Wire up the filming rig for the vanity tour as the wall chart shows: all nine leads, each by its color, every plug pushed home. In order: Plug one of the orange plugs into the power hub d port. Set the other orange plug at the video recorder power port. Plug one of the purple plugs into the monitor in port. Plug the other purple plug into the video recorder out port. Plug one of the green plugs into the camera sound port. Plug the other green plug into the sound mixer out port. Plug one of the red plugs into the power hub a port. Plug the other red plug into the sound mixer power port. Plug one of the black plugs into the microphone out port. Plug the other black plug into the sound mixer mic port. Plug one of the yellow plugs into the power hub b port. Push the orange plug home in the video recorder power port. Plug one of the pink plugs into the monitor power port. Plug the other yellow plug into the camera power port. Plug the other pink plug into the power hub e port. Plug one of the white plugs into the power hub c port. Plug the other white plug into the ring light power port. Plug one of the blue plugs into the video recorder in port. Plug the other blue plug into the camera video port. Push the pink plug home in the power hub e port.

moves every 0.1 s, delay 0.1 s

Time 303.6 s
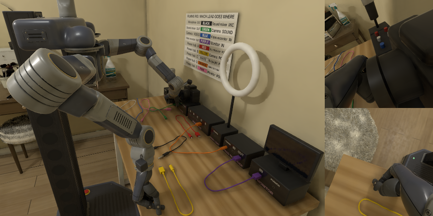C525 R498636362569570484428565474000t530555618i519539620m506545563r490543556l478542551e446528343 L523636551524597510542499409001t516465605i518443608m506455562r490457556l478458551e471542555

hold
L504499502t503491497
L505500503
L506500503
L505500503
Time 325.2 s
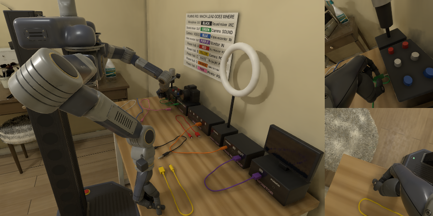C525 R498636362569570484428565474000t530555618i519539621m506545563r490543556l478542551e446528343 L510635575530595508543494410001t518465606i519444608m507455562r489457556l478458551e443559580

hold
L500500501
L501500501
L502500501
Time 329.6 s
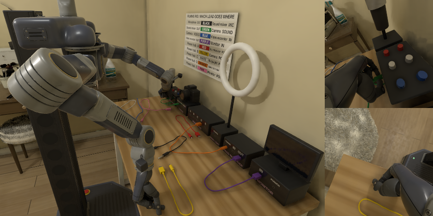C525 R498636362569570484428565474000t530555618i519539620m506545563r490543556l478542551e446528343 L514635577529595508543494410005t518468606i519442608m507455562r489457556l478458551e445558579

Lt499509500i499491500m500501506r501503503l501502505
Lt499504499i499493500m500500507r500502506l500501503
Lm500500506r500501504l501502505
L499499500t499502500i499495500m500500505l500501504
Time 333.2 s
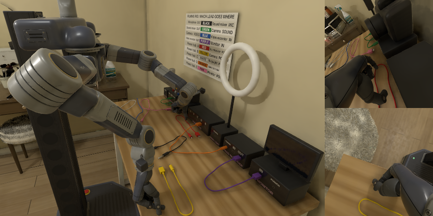C525 R498636362569570484428565474000t530555618i519539620m506545563r490543556l478542551e446528343 L530635514513599505542499409043t515492618i515413619m506456574r490460566l479461559e478557529

L499503500496499499500
L498506501495500497500
L497508501493501496500
L497507501494500497500
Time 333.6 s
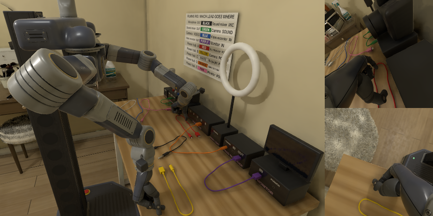C525 R498636362569570484428565474000t530555618i519539620m506545563r490543556l478542551e446528343 L530637513516599499542492410043t515492618i515413619m506456574r490460566l479461559e477558534

L498504501496500498500
L497502502498499499500
L494500505499498500500
L492499506500498500500
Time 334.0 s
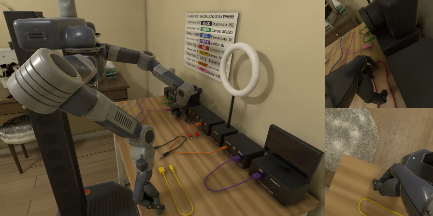C525 R498636362569570484428565474000t530555618i519539620m506545563r490543556l478542551e446528343 L530639514518598494543487411043t515492618i515413619m506456574r490460566l479461559e476558538

L491499507500497500500
L489499507500496500500
L486500506500495500500
L483500506500495500500
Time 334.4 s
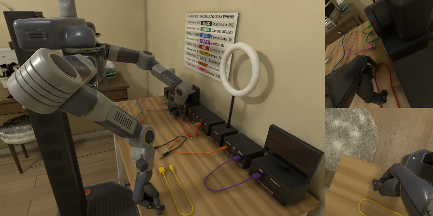C525 R498636362569570484428565474000t530555618i519539620m506545563r490543556l478542551e446528343 L526639517519598495548487413043t515492618i515413619m506456574r490460566l479461559e474559542

L480499505500495500500
L478499504500494500500
L476500503500493500500
L475500502500493500500
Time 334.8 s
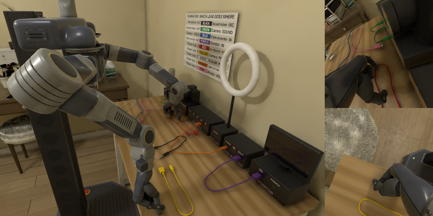C525 R498636362569570484428565474000t530555618i519539620m506545563r490543556l478542551e446528343 L517639519519598497555486418042t515492618i515414619m506456574r490460566l479461559e471559548

L475500502500493501500
L477500503500494501500
L479500502500495500500
L481500501500496500500
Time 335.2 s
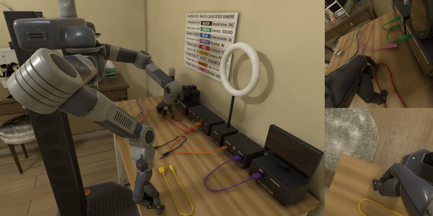C525 R498636362569570484428565474000t530555618i519539620m506545563r490543556l478542551e446528343 L507639520519598499563487423042t515492618i515414619m506456574r490460566l479461559e468561553

L483500501500497500500
L486499501499497500500
L489499500i499500500
L491500500500498500500
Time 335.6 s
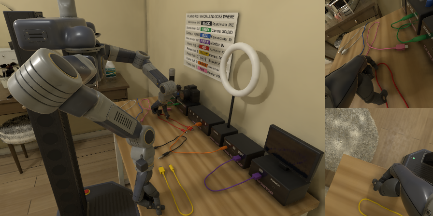C525 R498636362569570484428565474000t530555618i519539620m506545563r490543556l478542551e446528343 L500639520519598499567486427042t515492618i515414619m506456574r490460566l479461559e466562556

L492500500
L495500500
hold
hold
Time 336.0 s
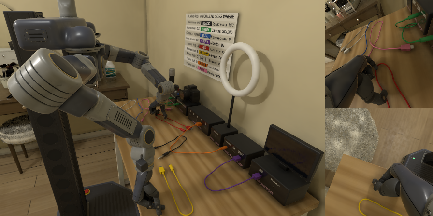C525 R498636362569570484428565474000t530555618i519539620m506545563r490543556l478542551e446528343 L498639520519598500568487428042t515492618i515414619m506456574r490460566l479461559e466562557

L500493499i500499500e502493499
L501487498e506485498
L503485497e509481497
L504486495500501500500
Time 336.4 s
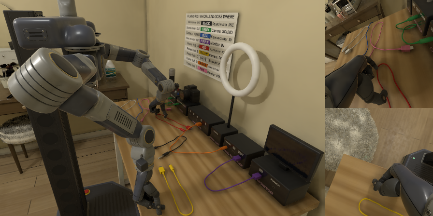C525 R498636362569570484428565474000t530555618i519539620m506545563r490543556l478542551e446528343 L499635519519598500568487427042t515492618i515414619m506456574r490460566l479461559e468557556

L505488494501506499500
L506491493502510498500
L507492492503513497500
L509492491504515497500
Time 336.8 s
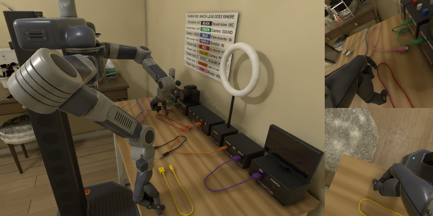C525 R498636362569570484428565474000t530555618i519539620m506545563r490543556l478542551e446528343 L502631516521598500559487420042t515492618i515414619m506456574r490460566l479461559e471553553

L510492491504516497500
L511493491504517496500
L511494490504517496500
L510494490504517496500
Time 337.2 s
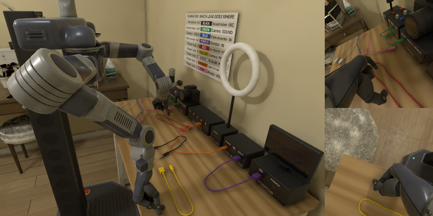C525 R498636362569570484428565474000t530555618i519539620m506545563r490543556l478542551e446528343 L507628511526596500536490407042t515492618i515414619m506456574r490460566l479461559e474549548

L511495491504516496500
L510498492504515497500
L509499493503514497500
L508498494502512497500
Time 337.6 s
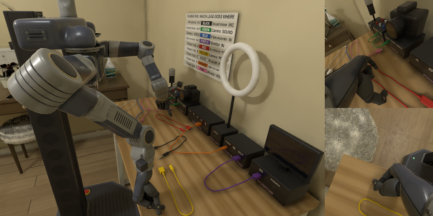C525 R498636362569570484428565474000t530555618i519539620m506545563r490543556l478542551e446528343 L512626507531595499513495401042t515492618i515414619m506456574r490460566l479461559e476545544

L507498495502509498500
L505500496502508498500
L504500497502506498500
L502499498501505499500
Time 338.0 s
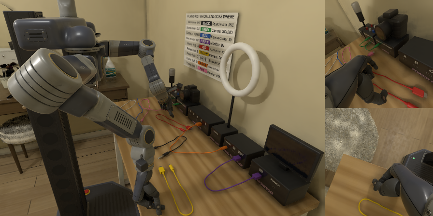C525 R498636362569570484428565474000t530555618i519539620m506545563r490543556l478542551e446528343 L515626504534594498498498400042t515492618i515414619m506456574r490460566l479461559e477544542

L501499500
hold
L499500501
hold
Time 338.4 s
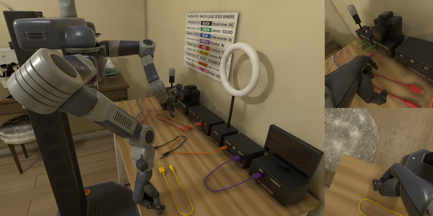C525 R498636362569570484428565474000t530555618i519539620m506545563r490543556l478542551e446528343 L516626504534594497495499400042t515492618i515414619m506456574r490460566l479461559e477544542

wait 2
Lt500501501i500499501
Lt501505503i500494504
Lt501511505i500488505
Lt497515504i501486504
Lt499514502i501489501
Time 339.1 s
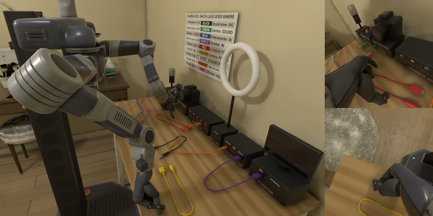C525 R498636362569570484428565474000t530555618i519539620m506545563r490543556l478542551e446528343 L516626504534594497495499400060t515503623i515401624m506456574r490460566l479461559e477544542

Lt503508500i501494499
Lt502504499
hold
Lt499501500i500499500
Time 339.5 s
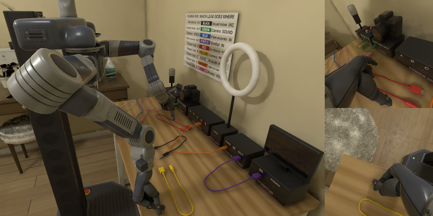C525 R498636362569570484428565474000t530555618i519539620m506545563r490543556l478542551e446528343 L516626504534594497495499400071t516512623i515395623m506456574r490460566l479461559e477544542

hold
L499499500500501500500t500488502i500513502
L500499498500503499500t500483502i500519502
L501499497500505499500t500487501
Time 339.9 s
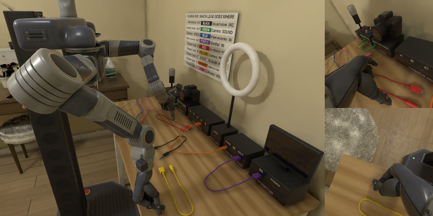C525 R498636362569570484428565474000t530555618i519539620m506545563r490543556l478542551e446528343 L516626503534594496493499400056t516502625i515406625m506456574r490460566l479461559e477543542

L501499495499507499500t500490499i500513500
L502500494499509499500t500490499i500512500
L504500494499510498500t500488500i500512500
L507500493499513497500t500487500i500510500
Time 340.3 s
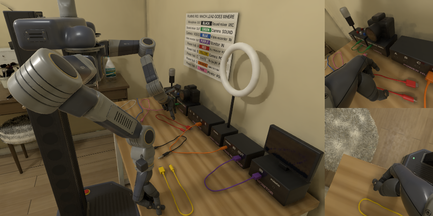C525 R498636362569570484428565474000t530555618i519539620m506545563r490543556l478542551e446528343 L518626500535593491480498402034t515489624i515422625m506456574r490460566l479461559e477542543

L509501491499515498500t500489500i500505500
L511501490499517498500t500501500
L514501492499518497500t500496500i500508499m500500499r500500499l500500499
L516501493498518497500t500497500i500501500m499500500r501500500l500501500
